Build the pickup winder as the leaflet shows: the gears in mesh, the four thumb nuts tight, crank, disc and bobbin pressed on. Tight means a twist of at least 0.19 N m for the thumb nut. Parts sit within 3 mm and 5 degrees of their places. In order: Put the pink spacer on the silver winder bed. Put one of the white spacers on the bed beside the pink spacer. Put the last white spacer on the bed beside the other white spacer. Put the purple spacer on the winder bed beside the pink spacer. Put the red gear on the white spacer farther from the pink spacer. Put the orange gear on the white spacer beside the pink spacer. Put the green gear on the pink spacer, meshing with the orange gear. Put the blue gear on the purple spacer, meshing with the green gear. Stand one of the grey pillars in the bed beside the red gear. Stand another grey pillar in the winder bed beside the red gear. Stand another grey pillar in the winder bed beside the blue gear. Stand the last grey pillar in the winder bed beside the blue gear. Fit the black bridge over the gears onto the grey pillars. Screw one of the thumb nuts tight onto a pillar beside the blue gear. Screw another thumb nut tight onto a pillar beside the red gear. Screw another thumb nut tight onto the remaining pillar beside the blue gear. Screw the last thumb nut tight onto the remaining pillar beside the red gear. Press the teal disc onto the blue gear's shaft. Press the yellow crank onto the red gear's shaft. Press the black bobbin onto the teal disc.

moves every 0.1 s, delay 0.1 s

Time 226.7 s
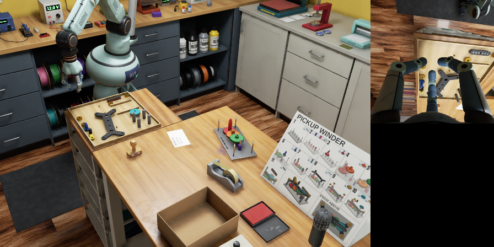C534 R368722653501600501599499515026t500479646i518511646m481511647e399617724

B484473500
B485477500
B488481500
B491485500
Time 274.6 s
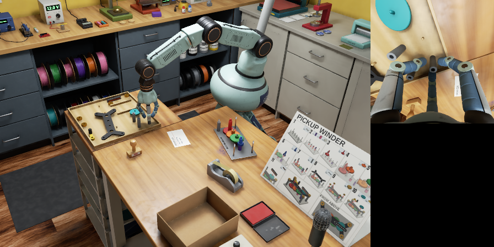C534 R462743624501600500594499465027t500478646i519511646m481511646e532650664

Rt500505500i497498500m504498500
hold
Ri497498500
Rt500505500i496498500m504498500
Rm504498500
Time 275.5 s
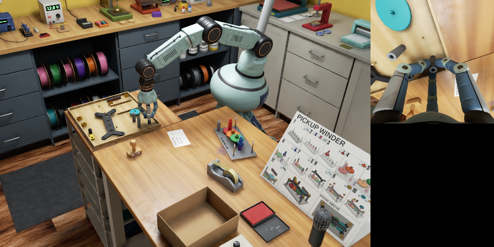C534 R462743624501600500594499465012t500488647i513508647m487508647e532650664

Rt500509494i487493492m513492491
Rt500512493i484491490m517491489
Ri485492491m516491490
hold
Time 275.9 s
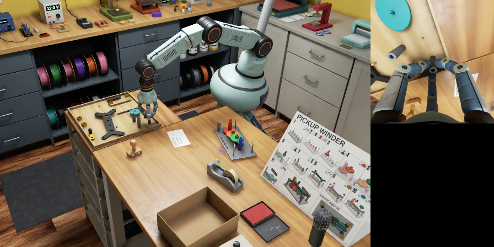C534 R462743624501600500594499465010t500488646i512507646m489507646e532650664

hold
R500496500
R501491500
R501485500
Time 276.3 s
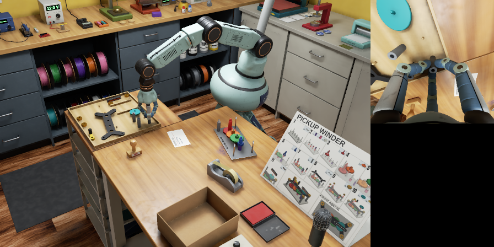C534 R462742624501600500594499465010t500489646i512507646m488507646e532650664

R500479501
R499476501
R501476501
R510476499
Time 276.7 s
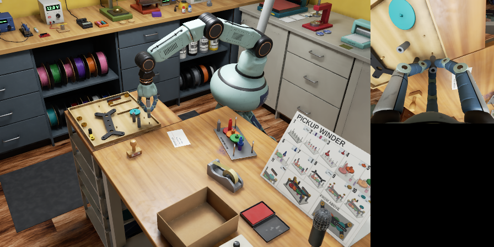C534 R462732624501600500594499465010t500489646i512507646m488507646e534644665

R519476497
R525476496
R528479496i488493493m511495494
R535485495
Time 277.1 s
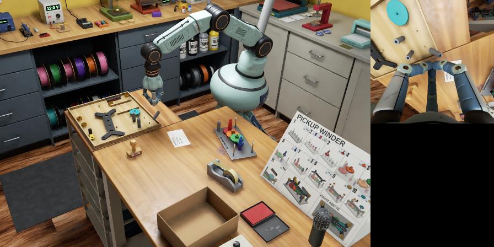C534 R470723623501600500593499465000t500493643i506504643m494503643e540636666

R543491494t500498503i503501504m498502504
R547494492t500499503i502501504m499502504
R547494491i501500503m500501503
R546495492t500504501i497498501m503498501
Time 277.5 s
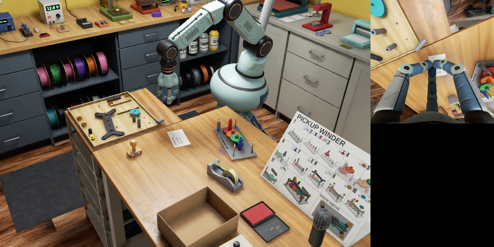C534 R489719620501600500594500465002t500491646i508505646m492504647e553623666

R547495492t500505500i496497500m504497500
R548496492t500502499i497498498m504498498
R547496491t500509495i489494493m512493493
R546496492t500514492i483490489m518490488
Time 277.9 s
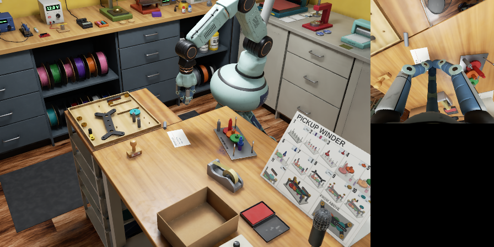C534 R509717617501600500594500465000t500492647i507504647m493504648e566614666

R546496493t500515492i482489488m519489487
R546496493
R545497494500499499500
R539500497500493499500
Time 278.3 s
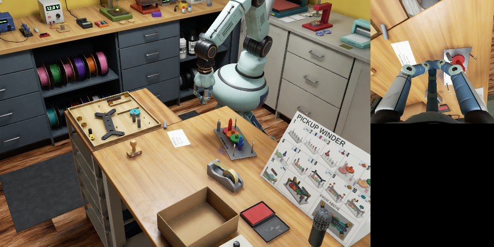C534 R529715614501600500594500465000t500494647i506503647m495503647e579608667

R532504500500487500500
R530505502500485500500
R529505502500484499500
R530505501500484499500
